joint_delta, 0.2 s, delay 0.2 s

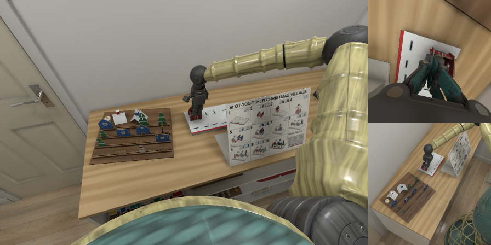R joints 109 57 50 106 94 64 -37, 700 -359 79, 0 0 -100, 99 -14 0, 2. Torso joints 745. Base. Head -24 49. Camera 122 -33 741, 61 -26 -75, -40 -92 0

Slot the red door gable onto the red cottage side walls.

R498500500498504499496515
